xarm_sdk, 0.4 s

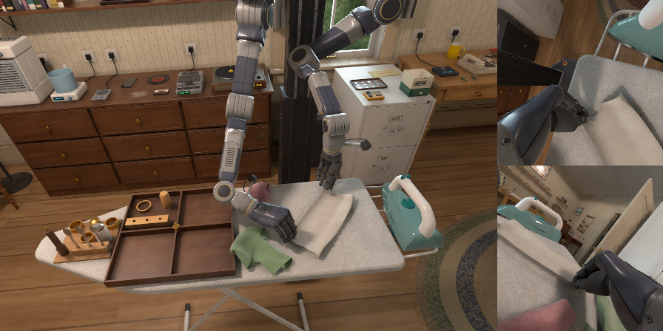R 563 -161 906, 27 52 -81, 45 68 58, 0, tips 13 44 125, 21 52 126, 4 50 126, -12 47 122, -28 49 109. L 379 7 908, 47 -33 -82, 67 -47 57, 0, tips 15 -44 125, 23 -49 125, 4 -48 126, -13 -47 122, -28 -49 109. Base. Camera 1123 -302 1649, -77 3 -64, 8 100 -5
right.set_servo_cartesian([563.1, -161.2, 906.2, 144.2, -3.1, 148.6])
right.set_gripper_position(0)
right.move_thumb(13.4, 44.0, 125.2)
right.move_index(21.3, 51.6, 126.0)
right.move_middle(3.9, 49.5, 126.5)
right.move_ring(-12.5, 47.0, 121.8)
right.move_little(-27.9, 48.8, 109.2)
left.set_servo_cartesian([378.7, 6.9, 907.6, 145.0, -0.2, 54.9])
left.set_gripper_position(0)
left.move_thumb(14.7, -43.5, 124.5)
left.move_index(23.0, -49.0, 125.3)
left.move_middle(4.1, -48.4, 126.4)
left.move_ring(-12.7, -47.1, 121.8)
left.move_little(-28.0, -49.1, 109.5)
base.move(0.0, 0.0, 0.0)

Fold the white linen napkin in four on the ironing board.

right.set_servo_cartesian([563.6, -161.1, 906.2, 144.1, -3.1, 148.6])
right.set_gripper_position(103)
right.move_thumb(15.1, 31.3, 124.8)
right.move_index(21.1, 63.6, 126.5)
right.move_middle(4.1, 61.9, 125.9)
right.move_ring(-12.5, 63.7, 121.7)
right.move_little(-28.4, 64.5, 109.8)
left.set_servo_cartesian([378.6, 6.9, 907.7, 145.0, -0.2, 54.8])
left.set_gripper_position(92)
left.move_thumb(15.3, -30.6, 124.3)
left.move_index(21.7, -62.2, 125.9)
left.move_middle(4.2, -61.9, 126.2)
left.move_ring(-13.2, -63.5, 121.7)
left.move_little(-28.0, -65.8, 109.4)
base.move(0.2, 0.0, 0.0)
